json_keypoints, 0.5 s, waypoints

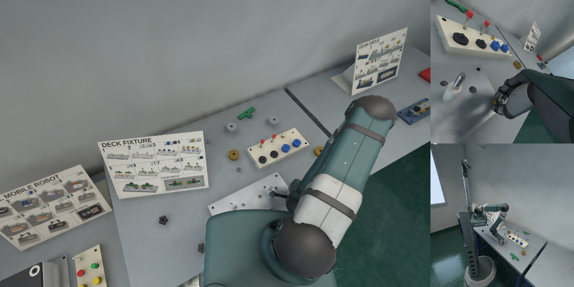R 320 -156 43, 4 -3 -100, 83 -55 5, 12, tips 15 32 124, 24 59 125, 6 60 125. Base. Head 2 58. Camera 9 175 947, 53 2 -85, 3 -100 0
{"arm": {"points": [315.3, -152.9, 162.8, 306.7, -147.4, 42.2, 333.2, -165.1, 43.7], "thumb": [14.6, 32.3, 124.0], "index": [23.9, 58.6, 125.3], "middle": [6.5, 59.8, 125.4]}, "base": [0.0, 0.0, 0.000], "head": [0.032, 1.013]}

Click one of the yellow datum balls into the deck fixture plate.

{"arm": {"points": [315.2, -153.8, 167.8, 310.6, -150.6, 47.5, 327.1, -161.8, 48.2], "thumb": [15.6, 39.3, 122.8], "index": [23.6, 55.0, 124.2], "middle": [6.5, 55.8, 124.0]}, "head": [0.032, 1.011]}
